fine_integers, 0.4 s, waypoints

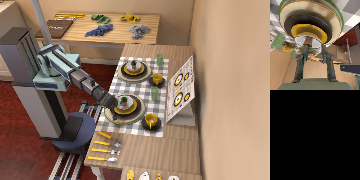R 553 -247 124, 2 62 -79, -96 -20 -18, 40. Camera 855 -1214 1181, -13 72 -68, 99 14 -4
55266,-24707,12377,-20263,15527,5151,3976

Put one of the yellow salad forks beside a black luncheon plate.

53734,-29404,12179,-25396,12834,2946,3979
